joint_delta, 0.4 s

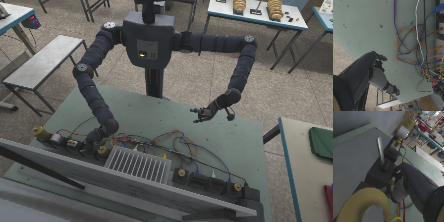R joints 86 11 -106 55 -113 98 -35, 657 -182 27, 15 -2 -99, -10 -99 0, 5, tips 14 33 106, 18 61 109, 6 45 62, -10 42 56, -22 41 51. L joints -37 107 24 102 -45 63 -79, 464 314 156, 9 -94 -33, 3 -33 94, 71, tips 15 12 123, 15 -105 124, 7 -43 74, -10 -40 66, -22 -39 60. Torso joints 649. Base. Camera 944 188 862, -57 -3 -82, -13 99 5

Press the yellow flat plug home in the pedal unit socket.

R497486499463497488478495t505520488i504480487m500500500r500500500l501499501 L490507503494507497495499t500500500i500499499m500500500r500501500l500500500 B500500500
